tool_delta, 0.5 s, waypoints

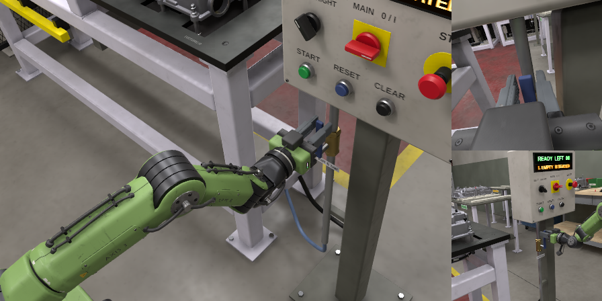R 126 756 755, 70 -1 71, 71 0 -70, 27. Camera 1605, -8 73 68, 99 11 0

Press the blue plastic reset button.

R497499485501499498515
